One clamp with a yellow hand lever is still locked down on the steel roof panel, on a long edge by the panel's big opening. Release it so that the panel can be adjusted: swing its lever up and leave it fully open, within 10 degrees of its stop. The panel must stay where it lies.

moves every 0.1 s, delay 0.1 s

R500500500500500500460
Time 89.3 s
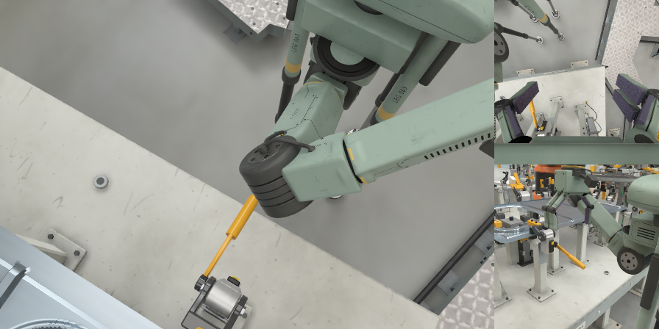C573 R592666303508600501579494438120e513656290

R498502497498503499460
R494504492496507497460
R488507487494511495460
R484510482491516492460
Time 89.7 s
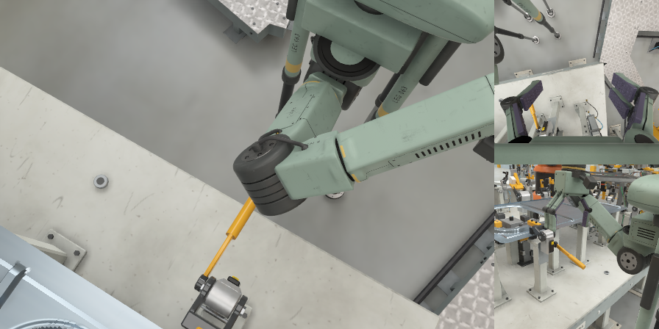C573 R590667301511599497574490434106e511656291

R478513479490521489464
R473515477490524487500
R468518477491526486500e442522538
R465519479492526485500e443525544
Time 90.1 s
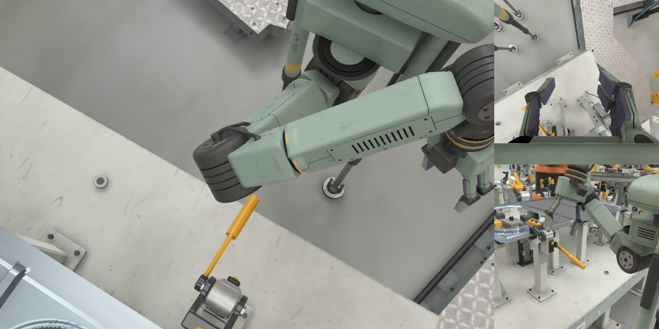C573 R582672294521596481552473419074e495663297

R463519483494526484500
R461520485496526483500
R458522487499527482500
R457522490501526482500
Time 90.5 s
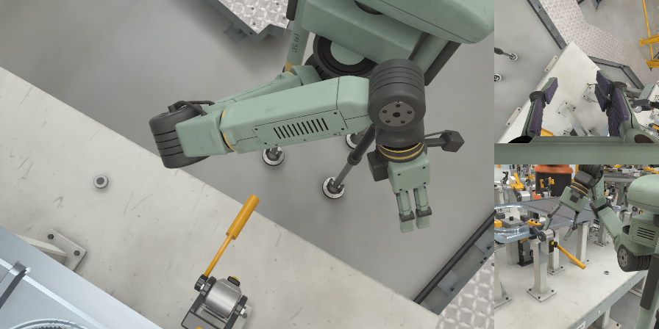C573 R565682285532586461505457410066e473677314

R456523493502525481500
R456524496504525482500
R455525499506525482500
R454526502507525482500
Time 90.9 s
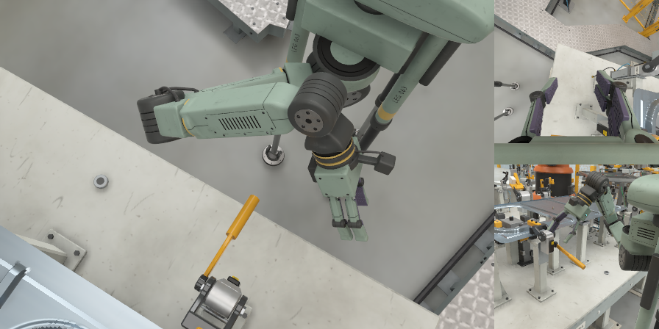C573 R547692283539578451461466415066e461701333

R456526505508523482500
R455526507509524482500e505555546
R456526509510523482500
R457527511511523482500
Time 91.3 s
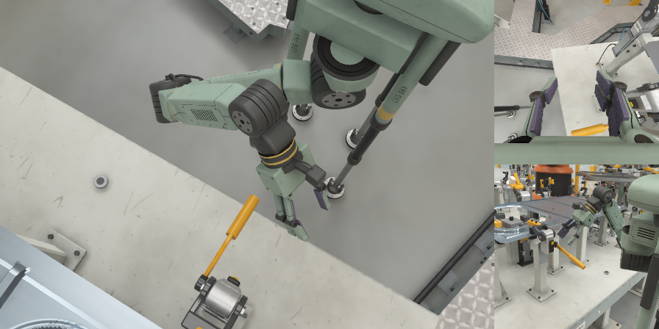C573 R530701284541573446431486429066e459725354

R459527513512523482500
R462527515512523482500e519528548
R464528517513523482500e520521551
R466527519513523483500e521517546
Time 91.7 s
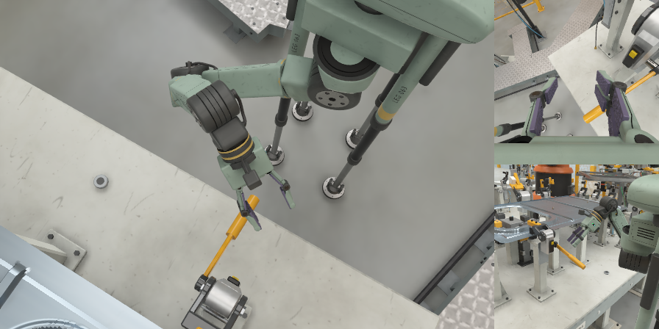C573 R511714290543571444411522460066e467743373

R469526520513522483500e522511546
R472527521513522483500e524511542
R476526522513522484500e524511534
R482523520512519485500e521504533
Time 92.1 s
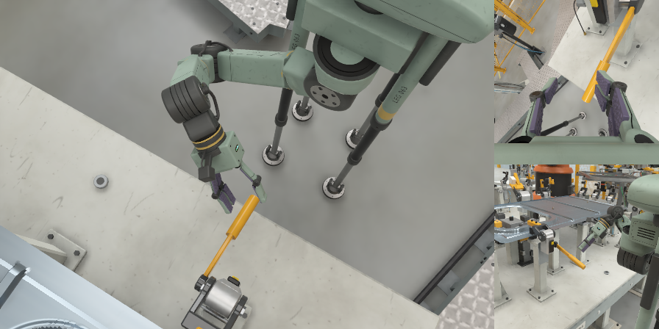C573 R499725299543570443413550495066e477749392

R488519517511516488500e517498531
R492514514508512491500e514499522
R495509509505508494500
R497505505503504497500
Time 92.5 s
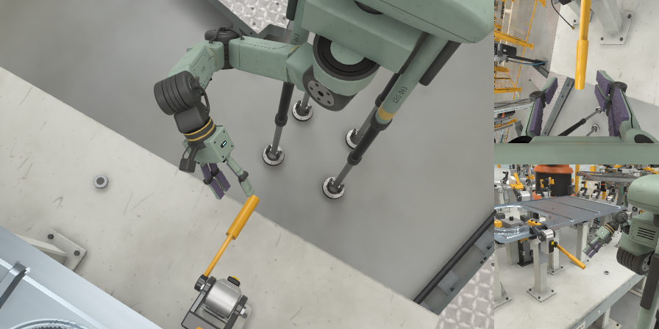C573 R494733305543570443425562520066e485751403

R499502502502502499500
hold
R500500500
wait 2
R501503497
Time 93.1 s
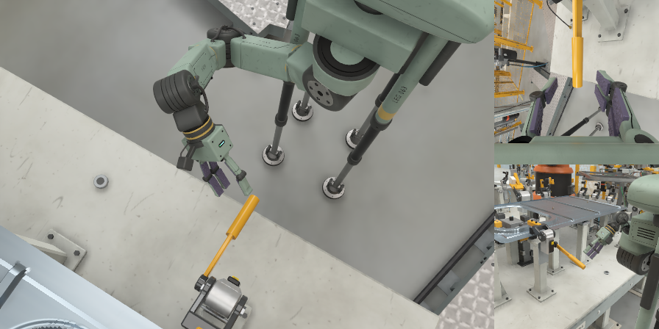C573 R493734306542571443426563524066e486752405

R504509492500500500474
R506515487
R509519484499501501500
R510519483
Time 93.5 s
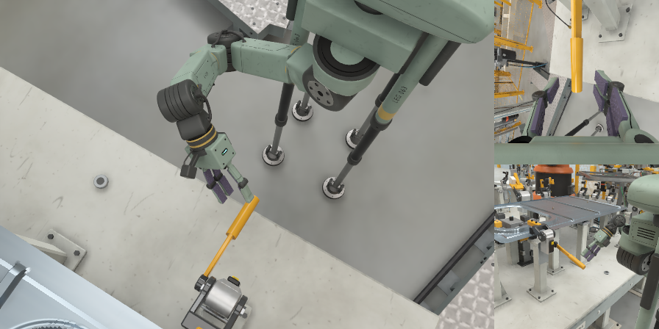C573 R495738302542571443426563524057e487754403

R510519484
R509517486
R507513489500501501482
R505509492
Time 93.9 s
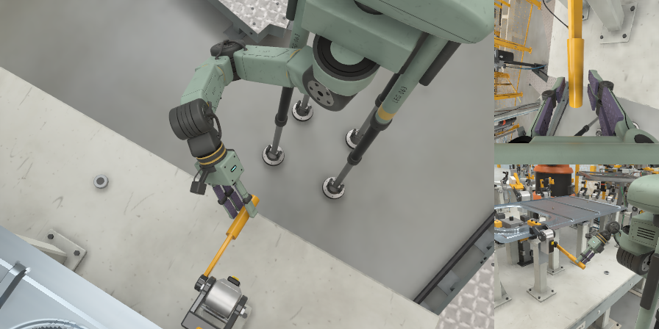C573 R499746296541570442426563524040e489760400

R503505496
R501502498
hold
R499501500500500500494
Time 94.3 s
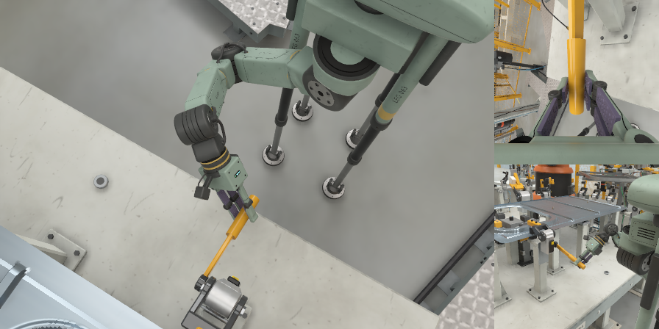C573 R500747294540571442426562524025e490761398

hold
hold
R500498501500501499500
R501494501501503498500
R501486503502506497500
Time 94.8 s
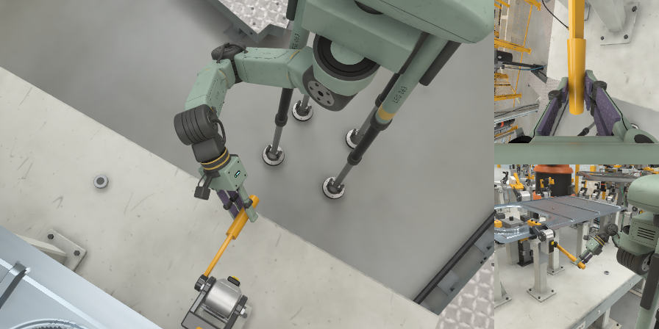C573 R500747294541571442426562524025e490761398

R502478503502509495500
R501471503502511493500
R501464501503514491500
R499458499503516489500
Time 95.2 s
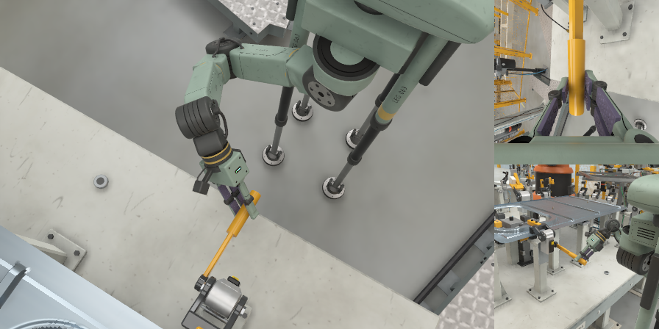C573 R501740295539571441431565533025e485755399

R497457496504517488500
R495458493504517488500
R494460491505517488500
R492462488506518487500
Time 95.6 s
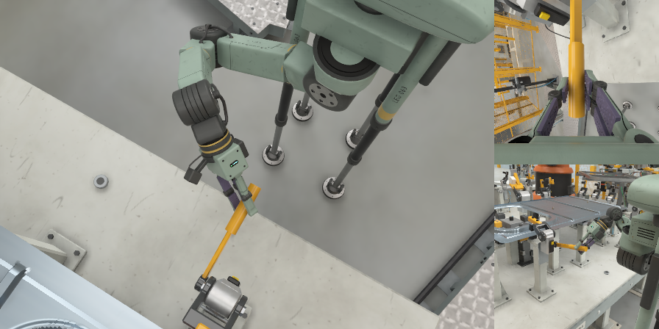C573 R500724294537570439450570551025e475740399

R489462486507519486500
R488464484508519485500
R486466482509520484500
R485469481509520483500
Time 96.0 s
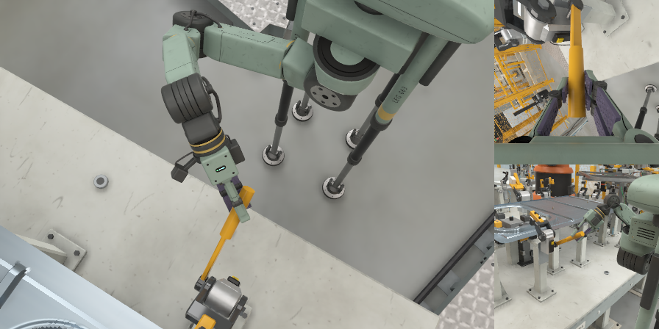C573 R497709288536571439479569569025e467722396

R484471479510521483500
R484474478511521484500e491466484
R483477478511520484500e493467482
R483479477511519484500
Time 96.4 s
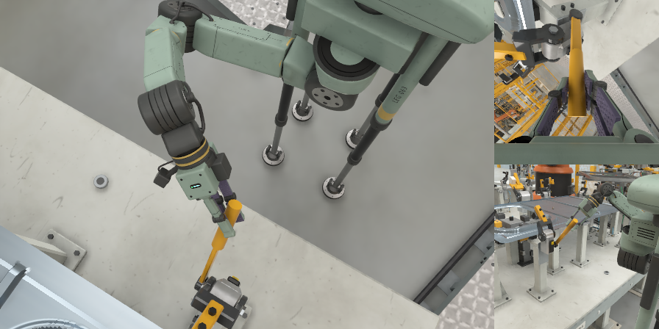C573 R493700281537572441511559580025e462706389

R482481476512519484500
R483483476512518485500
R484486477511516487500
R487489481509513490500
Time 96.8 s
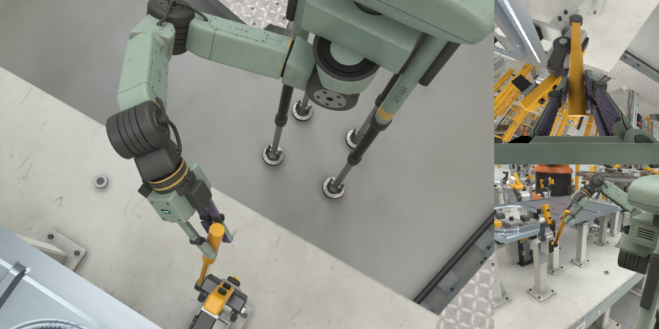C573 R486692270540574446546534582025e460693380

R489492485507510493500
R493494491504507495500
R496495496
hold
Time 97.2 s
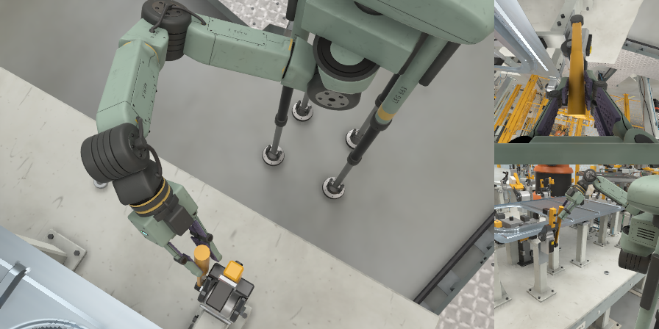C573 R482689263542576450560518578026e460686373

hold
R500497501500500500500
hold
hold
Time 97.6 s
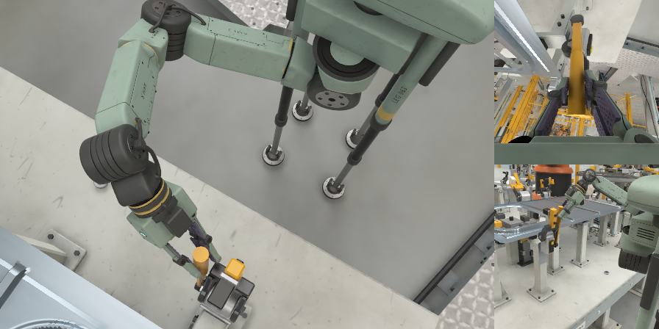C573 R482689263541576450561517577025e460686373

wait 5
R500500500500500500515
R500500500500500500508
R500500501
hold
